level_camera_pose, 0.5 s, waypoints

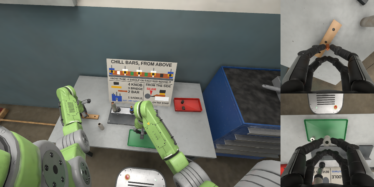R 17 756 265, 0 100 0, -100 0 8, 14, tips 18 -15 146, 18 15 146, -18 5 146, -18 -5 146. L -395 819 395, 0 100 0, 41 0 -91, 9, tips 19 13 146, 18 -12 147, -18 -6 145, -18 6 145. Base. Head 5 55. Camera 1646, 0 82 57, 100 0 0
R504689316500600500400500508014t500500500i500500500m500500500r500500500 L401705349500600500541500409009t500500500i500500500m500500500r500500500 B500500500 E500500

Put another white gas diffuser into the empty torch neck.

R488658338500600500400500508001t500513495i500482493m500480489r500519490 L401705349500600500541500409000t500491496i501513494m500511495r500489495
